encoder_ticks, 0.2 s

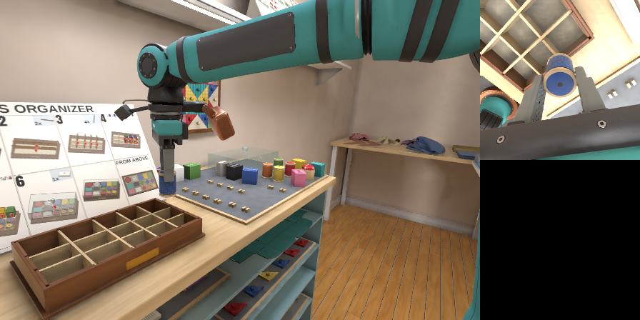R joints 12 2 96 0 81 127, 672 -126 973, 0 -1 -100, 66 -75 1, 38. Camera 365 355 1136, 27 -94 -22, -96 -28 4
2179,2076,3137,2044,2975,3492,38

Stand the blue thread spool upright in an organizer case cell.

2129,2065,3150,2049,2971,3684,33
